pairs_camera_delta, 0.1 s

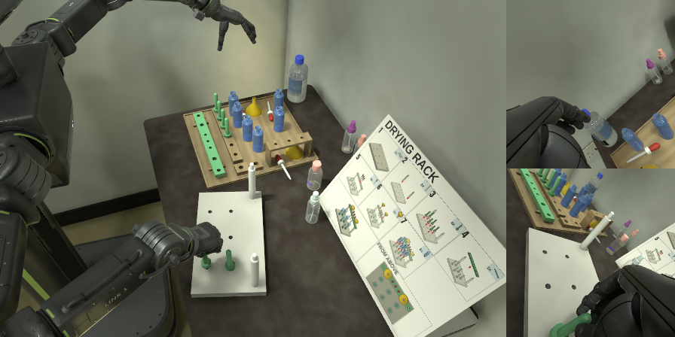R -108 180 876, 1 63 78, 66 -59 47, 3, tips 12 29 104, 20 46 105, 5 42 104, -8 36 47, -18 35 43. L -47 -357 1137, 13 70 70, -97 25 -7, 81, tips 13 10 103, 18 -89 104, 3 -90 105, -11 -90 102, -24 -88 86. Base. Camera 875, -1 -67 -75

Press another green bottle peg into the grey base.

R: position x=+0 y=+1 z=+1 rotation rx=+0.0 ry=-0.1 rz=+0.0 grip=-3 thumb thumb_x=+3 thumb_y=+10 thumb_z=-3 index index_x=-2 index_y=-10 index_z=-4 middle middle_x=+0 middle_y=+0 middle_z=-1 ring ring_x=+0 ring_y=-1 ring_z=+0 little little_x=+1 little_y=-1 little_z=+0 | L: position x=+0 y=+0 z=+0 | base forward=+0 left=+0 turn_left=+0.0
